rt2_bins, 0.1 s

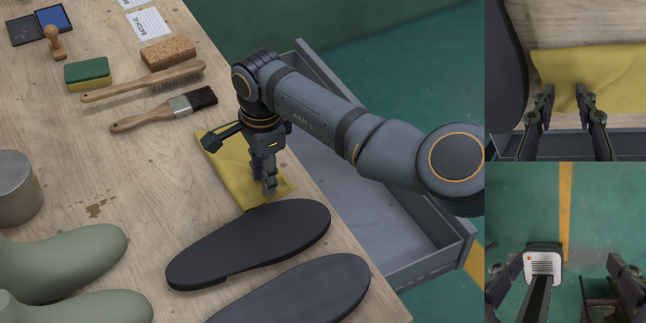R 641 -216 1015, 0 0 -100, 0 -100 0, 106. L 423 583 927, 0 0 -100, 100 0 0, 30. Camera -185 854 1694, 63 -24 -74, -41 -91 -6

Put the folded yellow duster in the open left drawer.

0 128 128 128 128 128 128 0 128 128 126 128 128 128 183
